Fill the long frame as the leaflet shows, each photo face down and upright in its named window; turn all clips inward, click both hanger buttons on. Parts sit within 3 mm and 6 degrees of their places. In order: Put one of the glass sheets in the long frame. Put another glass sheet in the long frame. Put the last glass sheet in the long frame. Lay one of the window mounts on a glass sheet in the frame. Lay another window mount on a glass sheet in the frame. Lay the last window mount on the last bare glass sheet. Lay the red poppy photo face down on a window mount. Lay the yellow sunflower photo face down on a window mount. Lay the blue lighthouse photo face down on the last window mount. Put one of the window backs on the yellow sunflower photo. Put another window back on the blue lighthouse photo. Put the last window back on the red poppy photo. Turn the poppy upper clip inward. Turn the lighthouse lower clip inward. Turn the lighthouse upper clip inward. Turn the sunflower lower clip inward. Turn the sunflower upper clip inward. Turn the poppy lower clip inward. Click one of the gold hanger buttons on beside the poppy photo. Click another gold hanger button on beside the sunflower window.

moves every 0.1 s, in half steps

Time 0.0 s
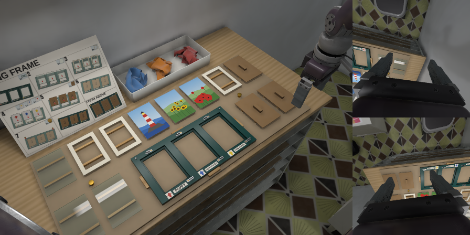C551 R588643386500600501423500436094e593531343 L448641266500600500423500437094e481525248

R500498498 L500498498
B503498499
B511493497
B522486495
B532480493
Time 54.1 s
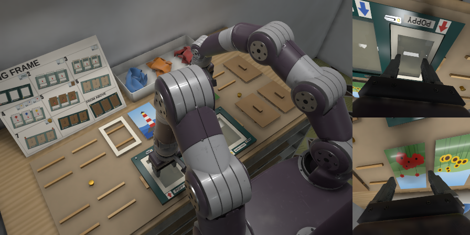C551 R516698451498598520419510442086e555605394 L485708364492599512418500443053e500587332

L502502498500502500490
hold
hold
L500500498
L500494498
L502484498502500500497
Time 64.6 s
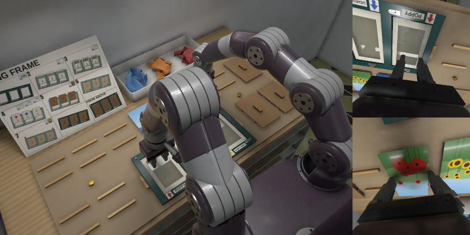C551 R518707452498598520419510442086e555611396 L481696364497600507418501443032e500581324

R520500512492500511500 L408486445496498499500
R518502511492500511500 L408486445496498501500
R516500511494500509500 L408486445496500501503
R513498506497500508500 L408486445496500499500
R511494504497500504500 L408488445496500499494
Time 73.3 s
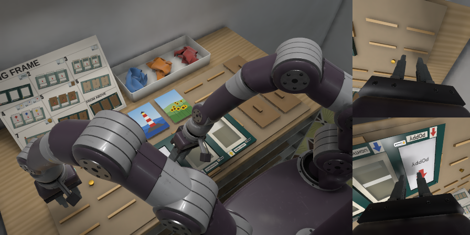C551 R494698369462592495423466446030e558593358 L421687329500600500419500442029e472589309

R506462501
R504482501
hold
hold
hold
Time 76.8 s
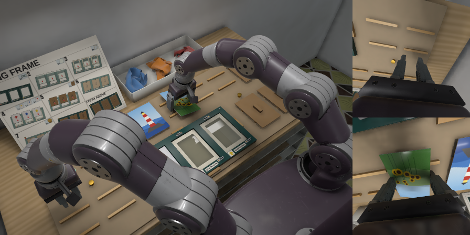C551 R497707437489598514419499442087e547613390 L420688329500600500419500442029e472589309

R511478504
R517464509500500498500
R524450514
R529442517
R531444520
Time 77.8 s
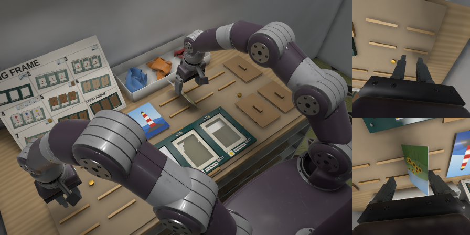C551 R506691443490598514419500442086e554603390 L421688329500600500419500442029e472589309

R502500498500500500460
R502498498500500500460
R502498500500500500460
R502498500500500500465
hold
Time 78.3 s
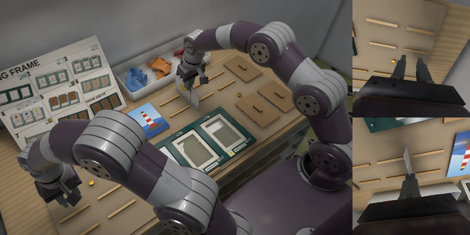C551 R506690443490599514419500441001e554603390 L421687329500600500419500442029e472589309

R503498496
R505480493
R511458486
R519450473499500504500
R527454462497500506500
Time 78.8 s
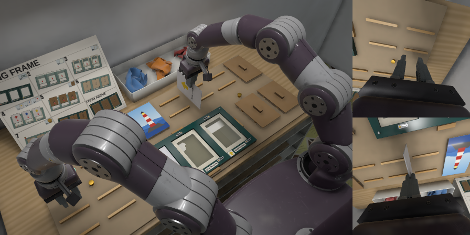C551 R508682438488598514419498441000e557597386 L421687329500600500419500442029e472589309

R540468444494500509500
R549484429493500515500
R555494420491500519500
R557498419489500518500
R555504418489500516500
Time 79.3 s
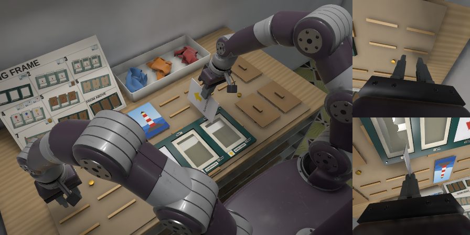C551 R521679419473596507420482442000e572584373 L421687329500600500419500442029e472589309

R555510418491500517500
R555514420491500517500
R552516424491498517500
R539512440492498513500e529494473
R527508462495500507500e515494486
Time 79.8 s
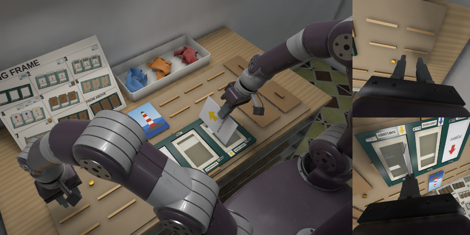C551 R533683401461592501424468443000e584580362 L421687329500600500419500442029e472589309

R513504482495500503500e505496495
R505502493e500500500
Re500500502
hold
R504500499
R503506496
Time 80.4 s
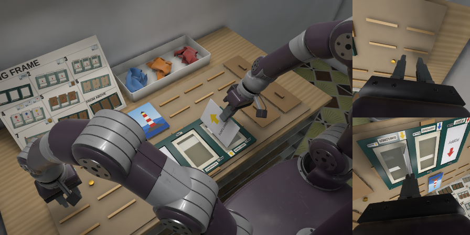C551 R535684398459591499424466444000e585579361 L421687329500600500419500442029e472588309

R503514494e492500509 Le500502500
R501514494e490502508
R501510494e493502505
R504504490e498500500
R506502491e498500498 L502498498
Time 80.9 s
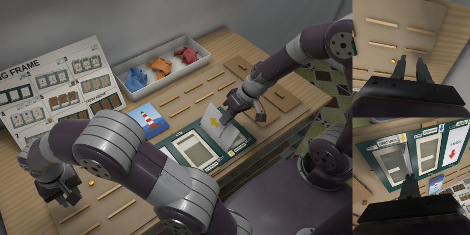C551 R535687397459591499424466444000e584580363 L421687329500600500419500442029e472589309

R503504496494500497500e492500513 Le500502500
R498506502491500494500
R496506499493500495500
R496502497496500497500
R499500496
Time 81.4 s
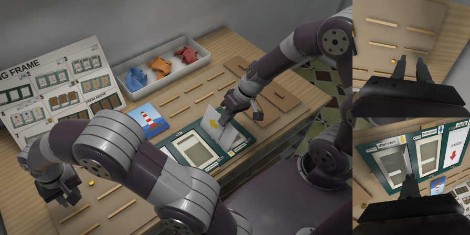C551 R534688397463593495423466446000e581580366 L421688329500600500419500442029e472589309

R501502496500500500514
hold
hold
hold
R504500503500500502508
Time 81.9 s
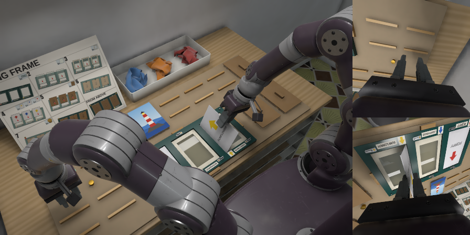C551 R534689396463593495423466446023e581580366 L421688329500600500419500442029e472589309

R516504511
R531508522500500500506
R538518527
R538530525
R533538520
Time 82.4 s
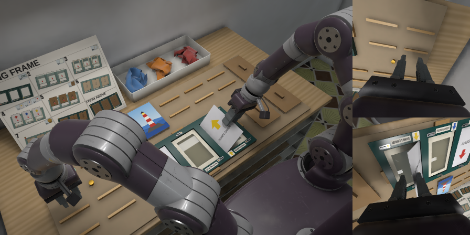C551 R542694403462592494423465446028e582583371 L421688329500600500419500442029e472589309

R526542515
R518538511
R513532506502500500505
R511520504
R510506504500500500496
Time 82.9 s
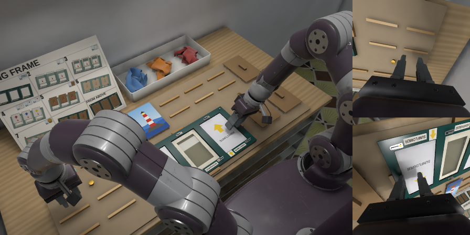C551 R546703405462592495424466445033e582589378 L421687329500600500419500442029e472589309

R509498506
R509496506
R510488504
R510478504
R508464503
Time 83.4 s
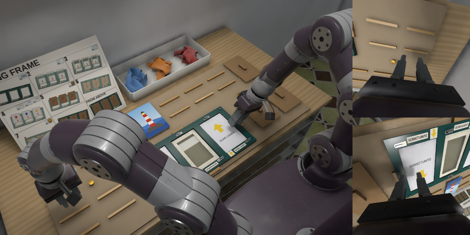C551 R548700407462592495424466445030e583588377 L421688329500600500419500442029e472589309

R506456503
R504470501
hold
R502498498500500500500
hold
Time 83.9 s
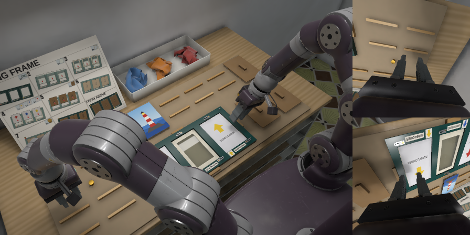C551 R548694407462592495423466446030e585584374 L421688329500600500419500442029e472589309

R504498501 L504498501500500500507
R515500509501500496500 L513500517502500500500
R531500522501500494500 L524502539504500501514
R554502540502498490500 L537506565506500501500
R574502553503498484500 L548508586508500501514
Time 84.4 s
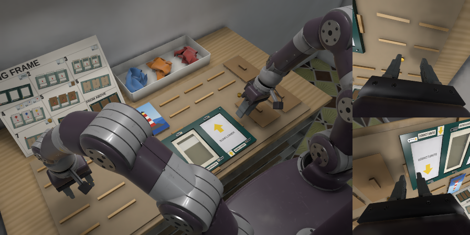C551 R557695414468595495422471445030e587584377 L427689340500600503419501442063e474589312

R581504559503500482500 L555510595508500501500
R583504561503500482500 L555510595508498501514
R585504561503498480500 L555510595508500501500
R583506559503498480500 L555510595510500502507
R583508561503498480500 L553512594510500500500
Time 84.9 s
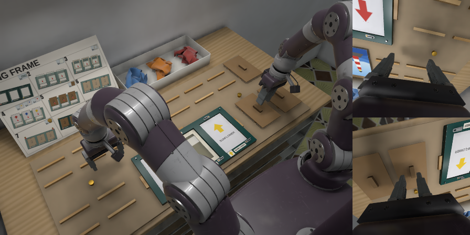C551 R579696431484599497419485443030e593587386 L441692367498600509419504441085e481590324

R583508561503498480500 L553510594510500500500
R583508561503498480500 L552510596510500502500
R578508556503500480500 L554510597510500502500
R561506543505500485500 L554510597510500500500
R540502527504498490500 L552510596510500500500
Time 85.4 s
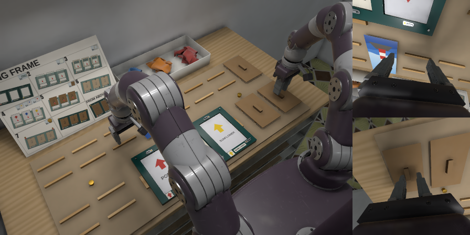C551 R599699446498600499419498442030e598593395 L456696394497599516419507442085e487595337

R520500512 L551510594510500502500
L549510590510500502500
L540508572508500499500
L526504549506500499500
L512502524
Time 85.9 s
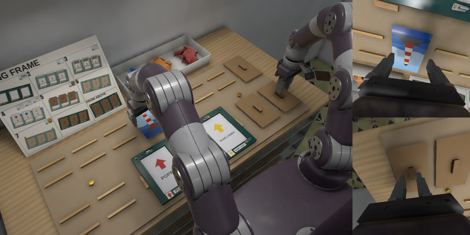C551 R600699447499600500419499441030e599593396 L467698414496598522419510442085e492603348

hold
L500498498
L500498498502500500500
hold
hold
L499498496
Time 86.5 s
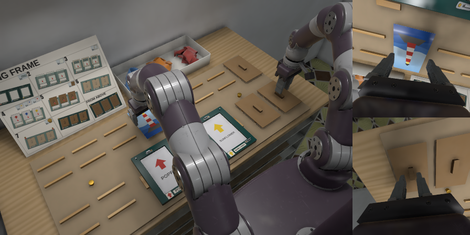C551 R600699447499600500419499441030e599593396 L467698414496597523419510442085e493603349

hold
R498498498
R496496497
hold
hold
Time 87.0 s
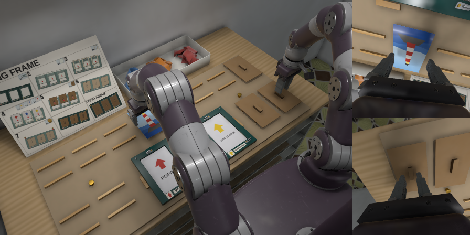C551 R600699447499600500419499442030e599593396 L467698414496597523419510442085e492603349

hold
L498514498
L496532499
L496536499
L500530500
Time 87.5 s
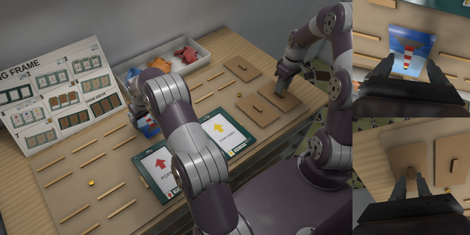C551 R600699447499600500419499441030e599593396 L466705414497597522419510442085e491607350

L511518506
R501498496 L520504512500500502500
L522500512497500508500
L520500512494500511500
L516500511494500511500
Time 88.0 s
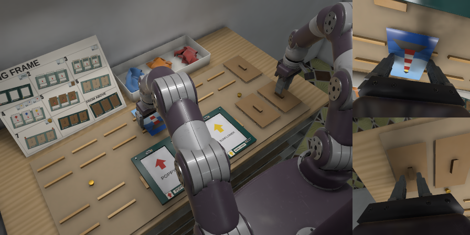C551 R600699446499600500419499441030e599593396 L471707418491598519419504442085e495609354

L515500509494500509500
L511498506497500506500
L510494504497500504500
L511480504500502500500
L517462507
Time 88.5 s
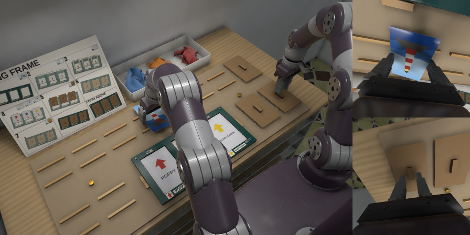C551 R599699446500600500419500441030e599593396 L473704420487598517418499442088e498609355

L524448512501500496500
L531442518
L537448523
L531456522
L516474511
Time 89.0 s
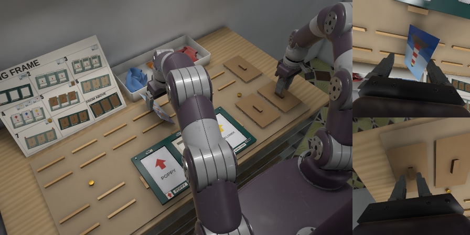C551 R600699447499600500419499442030e599593396 L481691425488598516418499442085e503605354

hold
hold
L499498496502500500460
L501498496502500500460
L500498498500500500460
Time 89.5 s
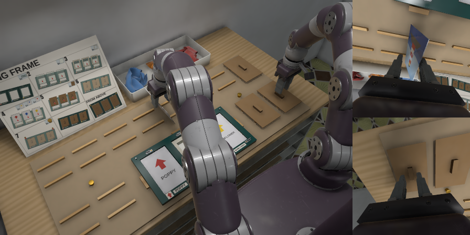C551 R600699447499600500419499441030e599593396 L481690425488598517418500442033e503604354

L498498498500500500460
L498498498500500500468
hold
L499496496
L504478490
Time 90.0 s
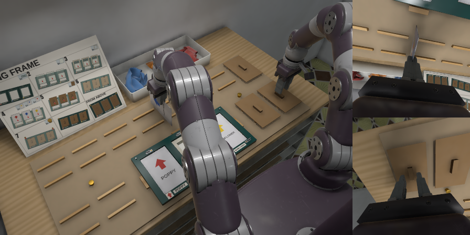C551 R600699446499600500419499441030e599593396 L481690425488598517418500442000e503604354

L509456485
L517450473500500502500
L523454459497500506500
L535470441494500511500
L546486425491498515500
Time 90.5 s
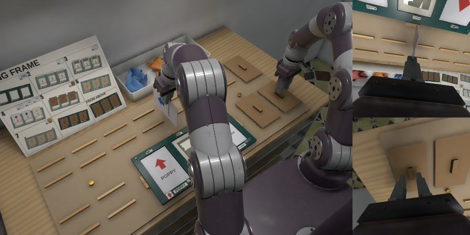C551 R600699446499600500419499441030e599593396 L488679414482597515419494442000e508593346

L551494418491500517500
L552498414491500519500
L550504413489500518500
L550510413489500516500
L549514415491498517500
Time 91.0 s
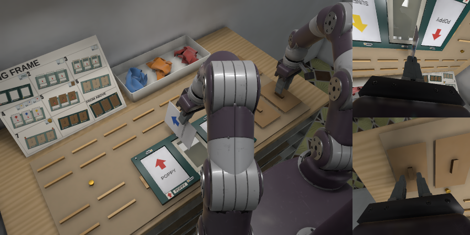C551 R600699447499600500419499441030e599593396 L502680391465594507422475443000e520584334

L546516421491498517500
L537512437492500513500
L524508457495500507500
L510504477
Le504494511
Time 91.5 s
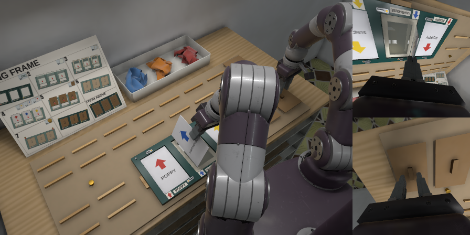C551 R600699447499600500419499441030e599593396 L509683379458590503424466444000e526582329

L501500496498500500500
hold
L501502496
L499512494
L499522492
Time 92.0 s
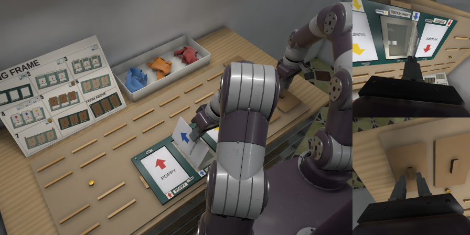C551 R600699446499600500419499441030e599593396 L509685379457590502424466444000e526582330

L499520492500500500500
L499512492
L500504490
L502502488498500500500
L501504492493500495500
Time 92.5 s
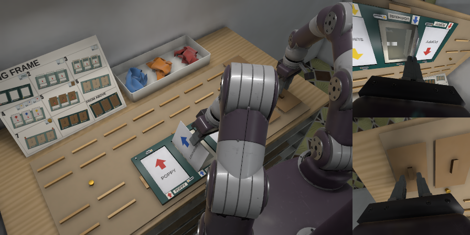C551 R600699446499600500419499441030e599593396 L509688377458591501424465445000e527584331

L496506497489500492500
L494506497
L493504493
L495502493
L495504493498500500514
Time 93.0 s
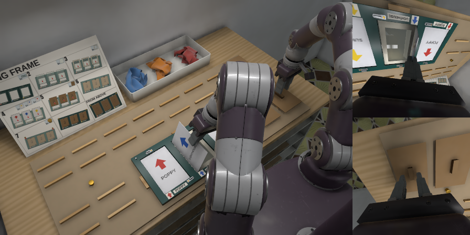C551 R600699446499600500419499442030e599593396 L509689378461592498423466446000e525584333

hold
hold
hold
L500502498500500500508
L515506509
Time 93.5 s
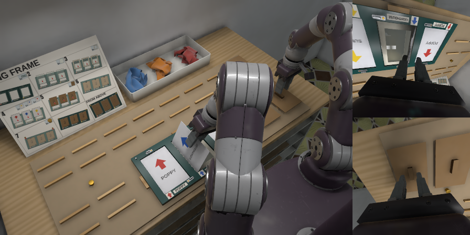C551 R600699446499600500419499441030e599593396 L509690378461592497423466446022e525585333

L529512521500500500506
L534520524
L535528522502500500500
L529536519
L522542514
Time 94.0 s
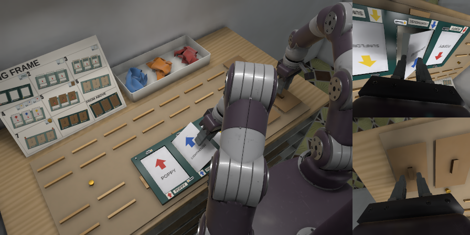C551 R600699447499600500419499441030e599593396 L518697384460592497424465446028e530591341

L517540509
L511532506500500500505
L508518503
L508506503502500498496
L508500503
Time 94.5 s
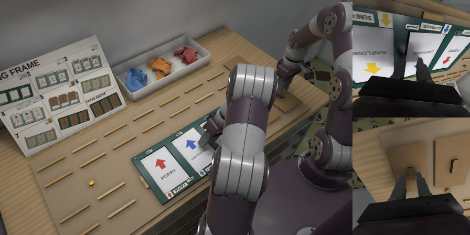C551 R600699446499600500419499441030e599593396 L520704386461592497424465446029e533597346

L508496503
L510488504
L508478503
L504462501
L502456500
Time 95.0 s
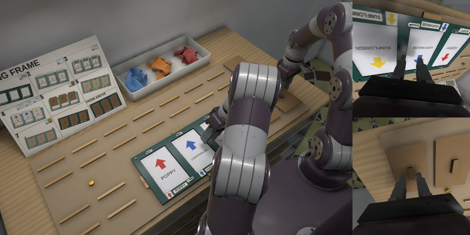C551 R600699447499600500419499441030e599593396 L522697388461592498423466446029e533594344

L502470498
hold
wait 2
L498498498
hold
L496498497
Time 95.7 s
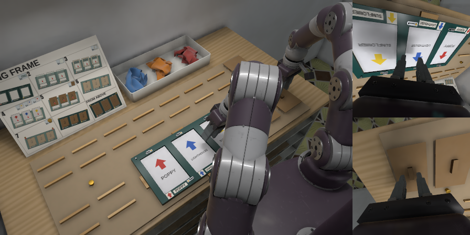C551 R600699447499600500419499441030e599593396 L523695388461592497423466446029e533593342

hold
hold
hold
R500514498500502498500 L484498489500500498500
R500528498 L465496478501500496500
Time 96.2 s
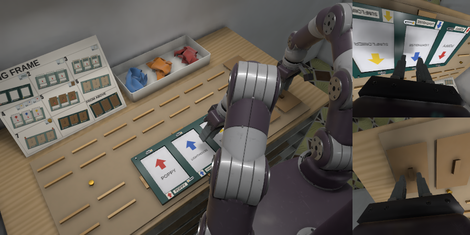C551 R600700447500600500419500442030e599594397 L521695387461592497423466446029e532592342

R498530498 L441494465499500492500
R499524496502500498493 L422490456500500490500
R499512496 L417490451502498488500
R500502498500500500477 L416490449502498488500
L416490449500498490500
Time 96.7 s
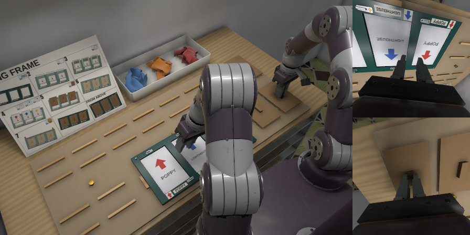C551 R600706447501600500418500442013e598597400 L498693374472596498420476445029e518585333

L415492451500498490500
R500496498 L415492451500498490500
R498488498 L413490452500498490500
R497470495 L413490450500498488500
R491456492 L413490450502498488500
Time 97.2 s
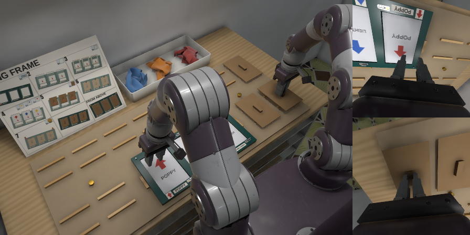C551 R600702446501600500418500442013e598595398 L475691361484599499419486443029e504581324

R472464477 L413490450502498490500
R452478463500500502500 L413490450500498490500
R431490451 L413490452500500490500
R419496443499500504500 L413490452500500490500
R415500439 L413490452500498490500
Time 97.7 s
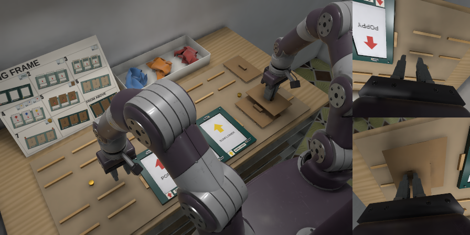C551 R583698434499600500418500442013e591589390 L451689348495600500418496442029e491581317

R415498439499500504500 L419492453499498492500
R415498439 L437494463499498494500
R417500439499500504500 L457496476501500496500
R417500439 L478496488500500498500
R415500439499500506500
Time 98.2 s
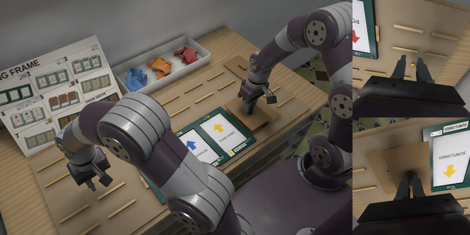C551 R561698419498600501418499442013e581586380 L438688341501600500419501442029e481584314

R415498439
R417500439
R422500444499500504500
R431502451499500506500
R455510468
